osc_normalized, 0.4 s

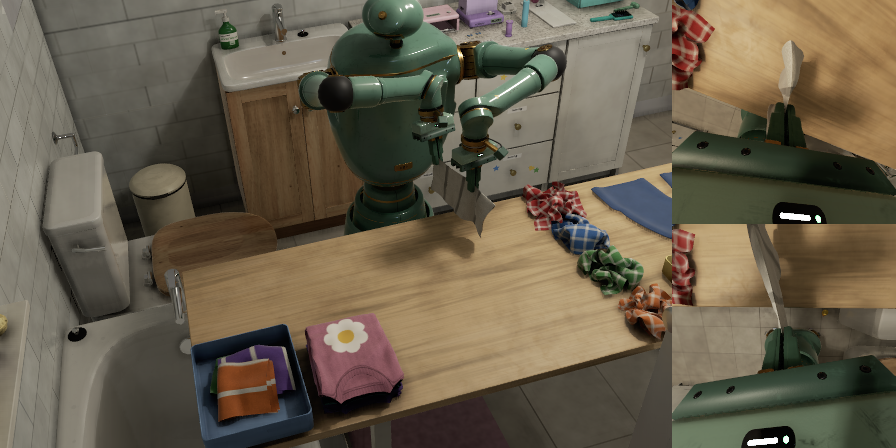R 359 30 169, 24 5 -97, 22 -98 0, 3. L 515 68 170, 4 0 -100, 21 -98 1, 2. Base. Camera 1886 -603 1243, -77 17 -62, 26 96 -7

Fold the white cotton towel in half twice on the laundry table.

[0.045, 0.059, -0.061, 0.025, -0.112, -0.096, 0.93, 0.055, -0.011, -0.064, 0.030, -0.175, -0.085, 0.93, 0.000, 0.000, 0.000]
